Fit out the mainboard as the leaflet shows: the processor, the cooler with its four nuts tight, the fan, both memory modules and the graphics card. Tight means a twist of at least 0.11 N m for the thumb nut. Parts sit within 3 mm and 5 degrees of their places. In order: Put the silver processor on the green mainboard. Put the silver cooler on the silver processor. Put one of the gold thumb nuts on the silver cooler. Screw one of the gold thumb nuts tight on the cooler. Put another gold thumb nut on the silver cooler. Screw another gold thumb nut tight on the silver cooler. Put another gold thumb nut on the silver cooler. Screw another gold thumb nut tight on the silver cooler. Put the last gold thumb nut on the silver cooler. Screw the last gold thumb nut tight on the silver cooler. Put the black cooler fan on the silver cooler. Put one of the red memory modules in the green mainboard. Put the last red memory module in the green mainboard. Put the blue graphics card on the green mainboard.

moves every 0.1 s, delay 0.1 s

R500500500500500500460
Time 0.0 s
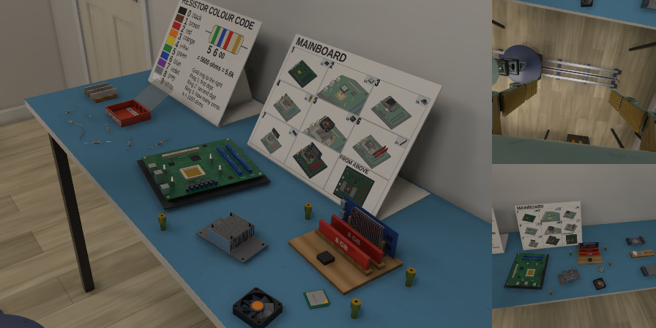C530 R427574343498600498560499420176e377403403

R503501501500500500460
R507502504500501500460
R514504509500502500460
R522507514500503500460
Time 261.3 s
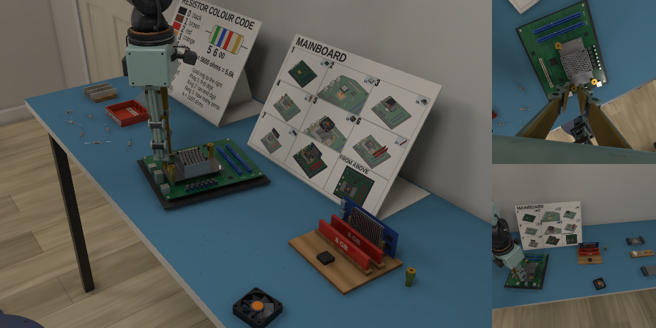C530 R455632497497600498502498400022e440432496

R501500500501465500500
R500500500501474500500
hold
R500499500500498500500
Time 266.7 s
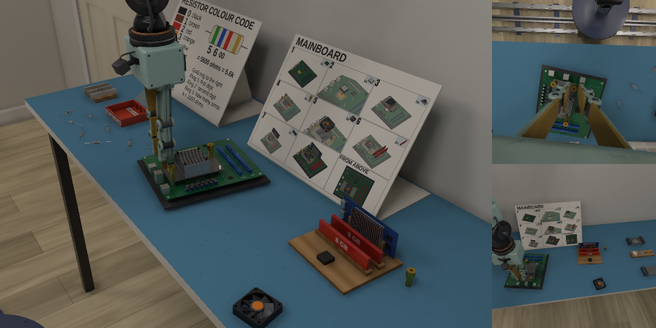C530 R456632499501600502451499587022e440432494

R500500500500480500500
R500500500500468500500
R500500500500464500500
R500500500500464500500
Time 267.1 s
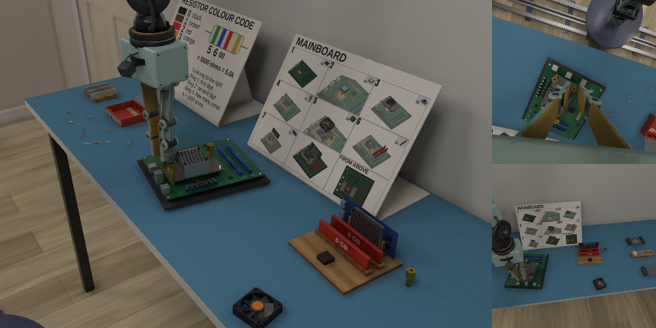C530 R455632499501600503426499567022e440432495

R500500500500464500500
R499500500500464500500
R499500500501464500500
R500500500501464500500
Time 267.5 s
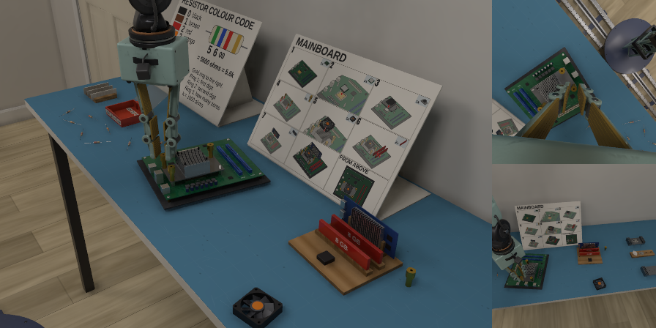C530 R455632499499600502402499521022e440432495

R501500500500464501500
R500500500500464501500
R500500500500464500500
R500500500501464500500
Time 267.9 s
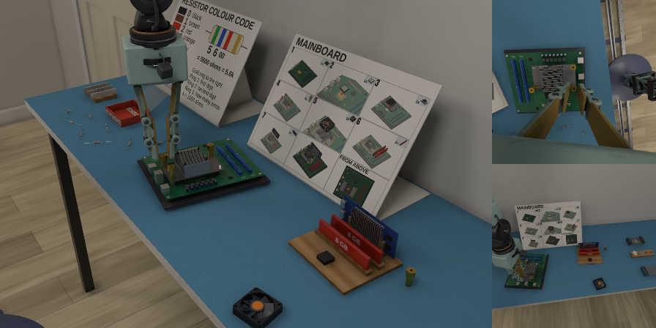C530 R455632498497600502405498468022e440432495

R500500500500465500500
R500500500500465500500
R500500500500464500500
R500500500500464500500
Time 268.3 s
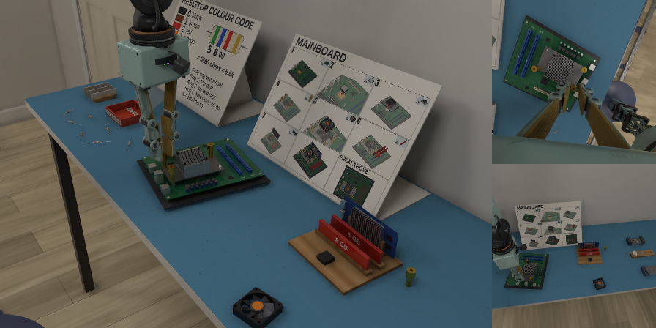C530 R455632498497600500434498425022e440432495

R500500500500464500500
R500500500501464500500
R501500500501465500500
R501499500500465501500
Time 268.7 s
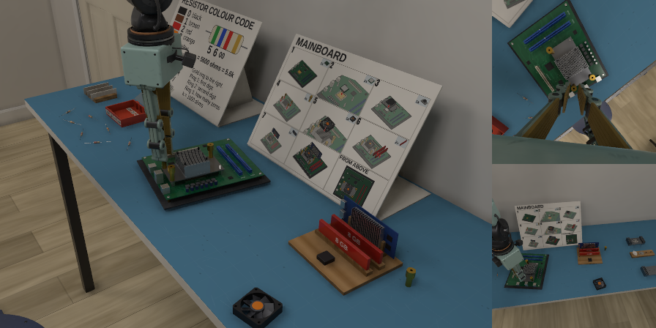C530 R455632497497600499481499402022e440432496

R501499500500464501500
R501500500500464500500
R500500500501465500500
R500500500501474500500
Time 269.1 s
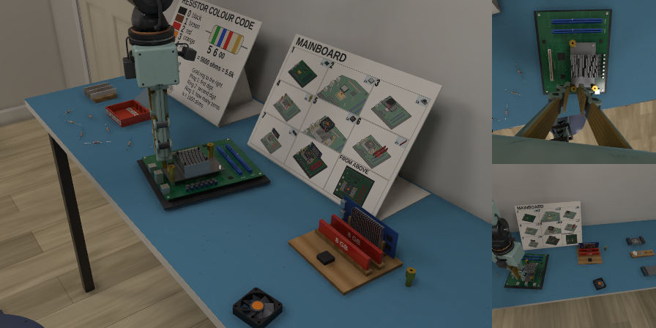C530 R456632497498600497533498406022e440432496

R500499500500487500500
hold
hold
hold
R501500500500500500478
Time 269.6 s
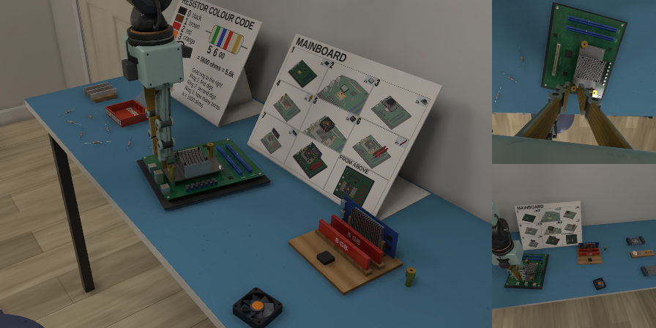C530 R456632497498600497549498413022e440432495

hold
hold
hold
R500500500
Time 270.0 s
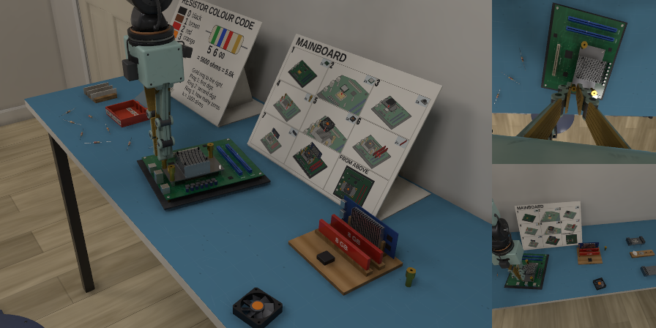C530 R456632497498600497549498413013e440432495

hold
hold
hold
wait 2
R500500500500504501500
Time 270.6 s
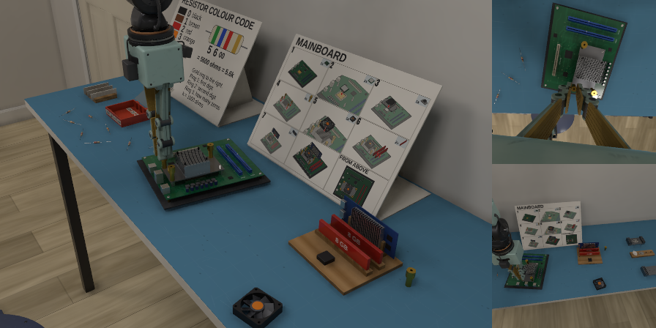C530 R456632497498600497549498413012e440432496

R500500500500517500500
R500500500500529500500
R500500500500535500500
R500500500500536500500
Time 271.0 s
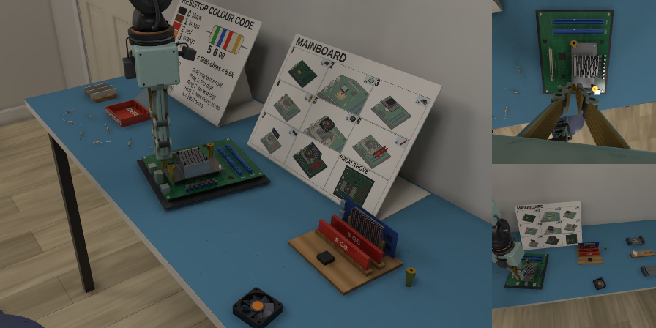C530 R456632497497600498522499403012e440432495

R500500500500536500500
R500500500500536499500
R500500500500536500500
R500500500499536500500
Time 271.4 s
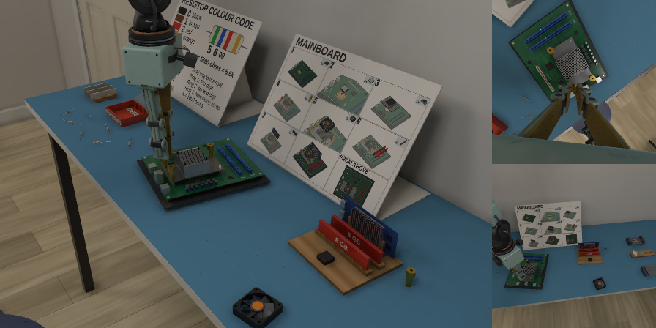C530 R455632498497600500470499405012e440432495

R500500500499536500500
R500500500499536500500
R500500500500536500500
R500500500500536500500
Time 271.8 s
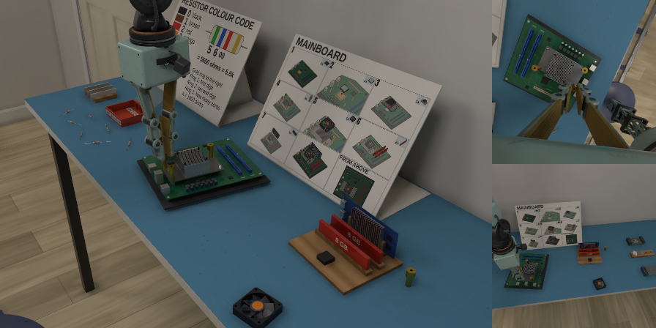C530 R455632498497600501426498433012e440432495

R500500500500536500500
R500500500499535500500
R500500500499536500500
R500500500499536500500
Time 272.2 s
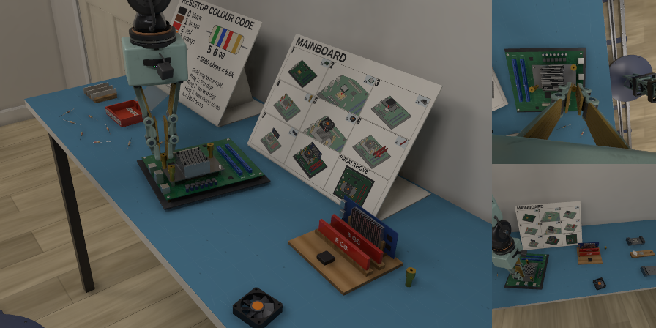C530 R455632498498600503402498479012e440432495

R500500500500536500500
R500500500500536500500
R500500500500536500500
R500500500500536500500
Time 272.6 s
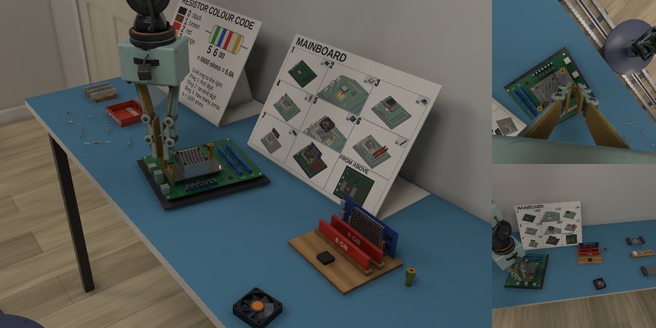C530 R455632499499600503405498531012e440432494

R500500500500535500500
R500500500499536500500
R500500500499536500500
R500500500499531500500
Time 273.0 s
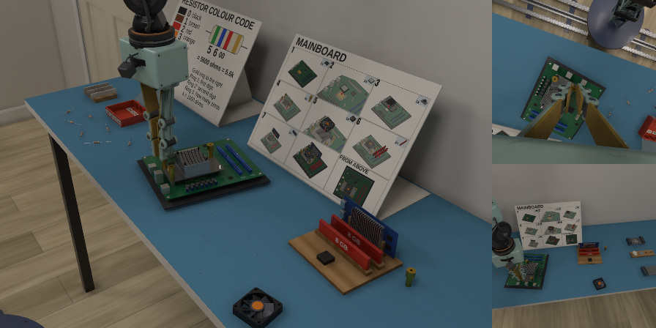C530 R455632499501600503433498575012e440432494

R500500500500517500500
R500500500500492500500
hold
hold
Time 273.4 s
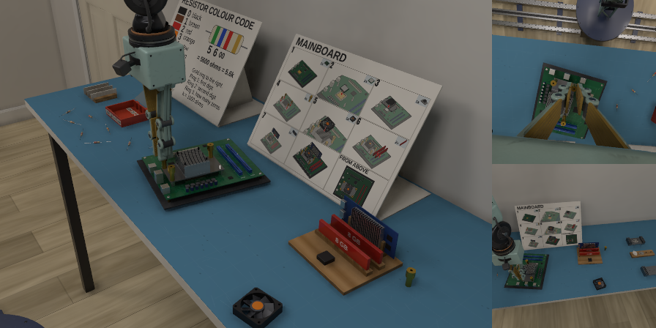C530 R456632499501600503442499581013e440432494

hold
hold
R500500500500500500515
R500500500500500500509
hold
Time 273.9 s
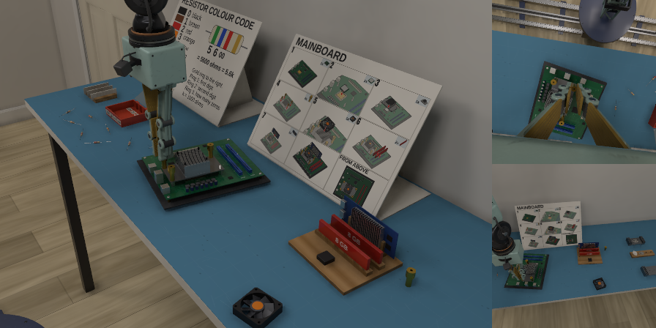C530 R456632499501600503441499581014e440432494

hold
hold
hold
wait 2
R500500500500495500500
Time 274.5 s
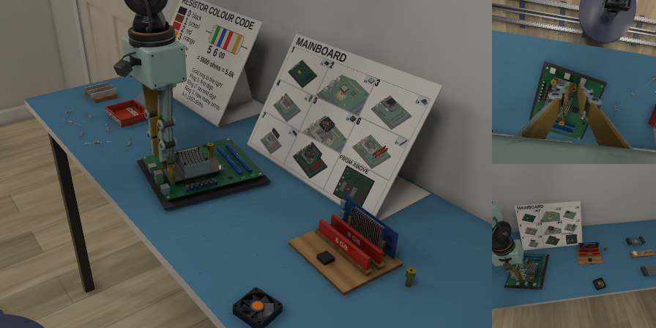C530 R456632499501600503441499581022e440432494

R500500500500481500500
R500500500500469500500
R500500500500465500500
R500500500500464500500
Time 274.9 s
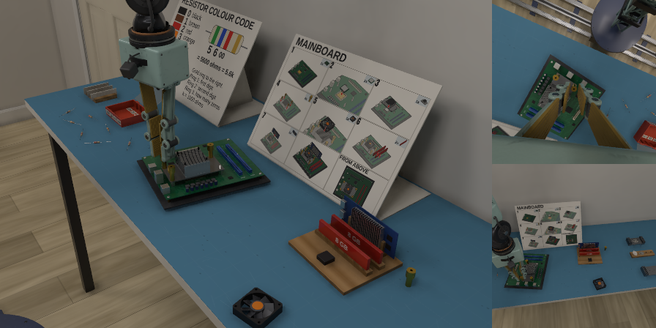C530 R455632499501600503420499559022e440432494

R500500500500464500500
R500500500501464500500
R500500500501465500500
R500500500500470500500
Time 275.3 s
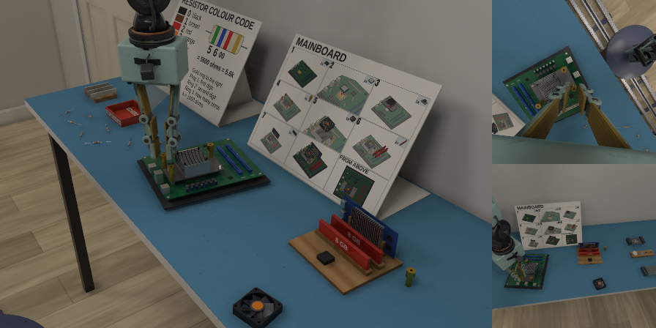C530 R455632499499600503401499511022e440432495

R500500500500483500500
hold
hold
hold
hold
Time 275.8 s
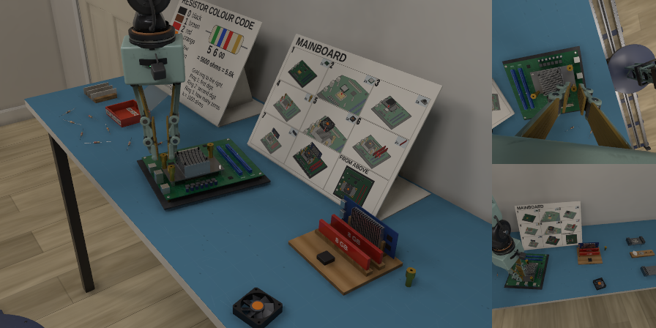C530 R455632499498600503401499489022e440432495

R499500500500500500478
hold
hold
hold
hold
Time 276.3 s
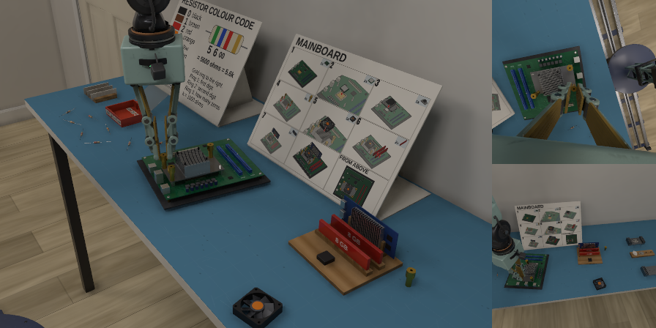C530 R455632499499600503401499489014e440432495

R500500500
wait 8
R500500500500502501500
R500500500500506501500
R500500500500510500500
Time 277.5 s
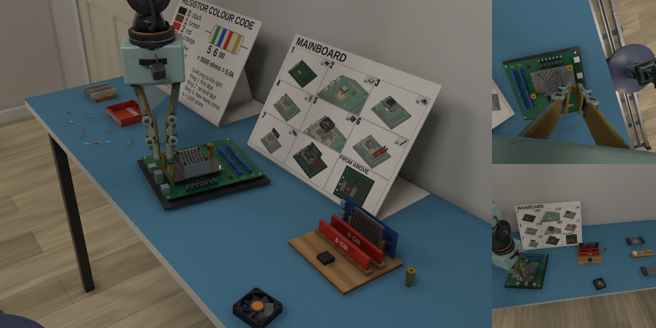C530 R455632499498600503400499490013e440432495

R500500500500510499500
R500500500500507500500
R500500500500505501500
R500500500500504500500
